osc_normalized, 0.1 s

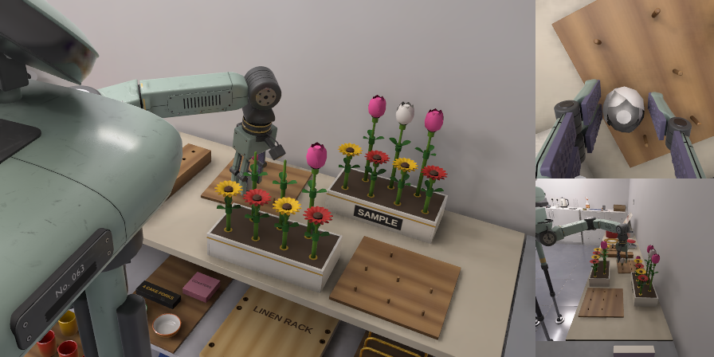R 761 -43 58, 6 12 -99, 90 -44 0, 47. Base. Camera -278 -447 799, 79 27 -55, 35 -94 4

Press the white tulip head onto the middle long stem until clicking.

[0.000, 0.004, -0.007, 0.000, 0.000, 0.000, 0.22, 0.000, 0.000, 0.000]
